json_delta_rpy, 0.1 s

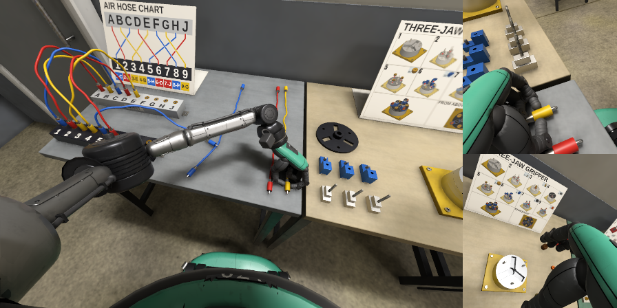R 297 -500 422, 1 0 -100, 86 -51 1, 96, tips 15 -12 123, 21 106 124, 4 106 125, -13 107 122, -28 104 102. L 353 -131 -2, -45 6 -89, 15 99 -1, 5, tips 17 -32 106, 18 -60 109, 7 -45 63, -10 -41 56, -22 -41 51. Base. Head 5 48. Camera 127 6 473, 57 6 -82, 8 -100 -1

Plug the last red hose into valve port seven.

{"left": {"grip": 0.14, "thumb": {"thumb_x": 0.0, "thumb_y": 6.8, "thumb_z": 1.0}, "index": {"index_x": -0.9, "index_y": -7.0, "index_z": -0.3}, "middle": {"middle_x": 0.0, "middle_y": 1.0, "middle_z": 4.1}, "ring": {"ring_x": 0.2, "ring_y": 0.8, "ring_z": 2.1}, "little": {"little_x": 0.4, "little_y": 1.4, "little_z": 2.0}}}
